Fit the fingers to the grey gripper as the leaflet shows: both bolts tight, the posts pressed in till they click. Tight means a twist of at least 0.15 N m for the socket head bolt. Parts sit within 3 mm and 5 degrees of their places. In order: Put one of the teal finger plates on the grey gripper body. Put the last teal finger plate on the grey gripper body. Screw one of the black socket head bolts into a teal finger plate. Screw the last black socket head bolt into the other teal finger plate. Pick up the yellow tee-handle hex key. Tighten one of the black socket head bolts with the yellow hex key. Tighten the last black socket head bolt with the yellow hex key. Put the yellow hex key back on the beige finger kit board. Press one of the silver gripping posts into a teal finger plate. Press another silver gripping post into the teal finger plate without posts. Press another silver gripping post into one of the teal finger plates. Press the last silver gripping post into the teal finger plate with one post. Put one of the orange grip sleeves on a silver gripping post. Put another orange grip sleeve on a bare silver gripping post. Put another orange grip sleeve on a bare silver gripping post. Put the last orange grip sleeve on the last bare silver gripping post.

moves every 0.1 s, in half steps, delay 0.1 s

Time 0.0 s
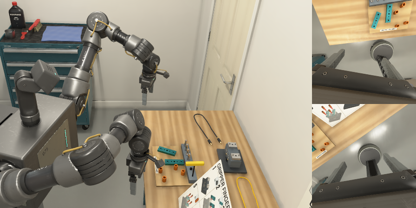C535 R495738458500600500474500404110e465659405 L502727587500600500474500404110e442639601

hold
R500496500 L500496500
R500486500e500486500 L500486500e500486500
R500472500e500470500 L500470500e500470500
R498456499e500456500 L498456499e500456500
R498446499e497450501 L498446499e498452499
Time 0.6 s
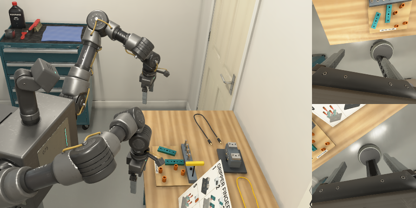C535 R496736458500600500474500404110e464657405 L502725587500600500474500404110e442637601

R498442499e496448500 L498444499e497450496
R500446500e497450501 L500446500e497450496
R500456500e500456500 L500454500e500454500
R500458500e500456500 L500456500e502456501
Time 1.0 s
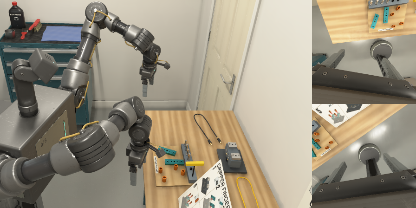C535 R495725458500600500474500404110e464647405 L502714587500600500474500404110e441627600

R500456500e500456500 L501456498e502456501
R500456500e500456500 L498458499e500456500
R500454500e500456500 L498454499e500454500
R499456497e500456500 L498454499e500454500
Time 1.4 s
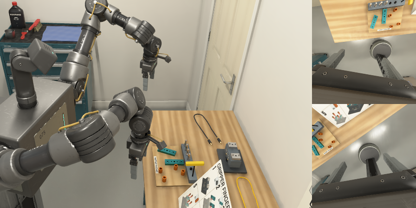C535 R495716458500600500474500404110e464638405 L502705587500600500474500404110e441618600

R498456499e501456498 L500454500e500454500
R500456500e500456500 L500456500e502456501
R500460500e503458499 L500462500e503458504
R500472500e505466498 L500472500e504466504
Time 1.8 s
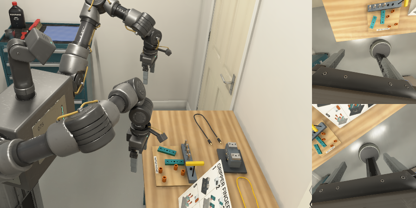C535 R495707458500600500474500404110e464629405 L502696587500600500474500404110e441609600

R500488500
R501496498
hold
hold
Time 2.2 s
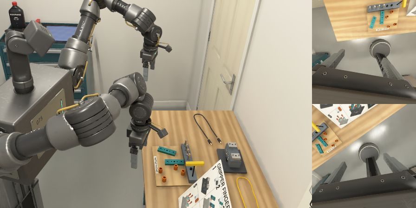C535 R495704458500600500474500404110e465625405 L502693587500600500474500404110e442605601

hold
hold
B500500502
B502500507
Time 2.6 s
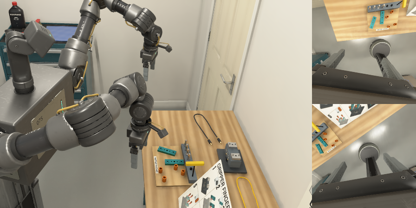C535 R495704458500600500474500404110e464625405 L502693587500600500474500404110e442605601

B504500515
B507500524
R501500503 B508500532
L499500502 B510500539
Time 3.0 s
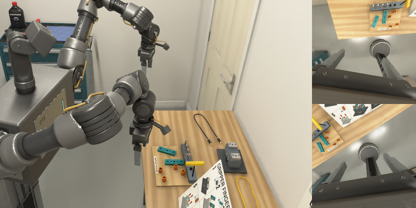C535 R498704463500600500478500402110e469625408 L498693592500600500478500402110e439605603

R500500504 B512501547
B515501554
L499500502 B517501560
B518501565
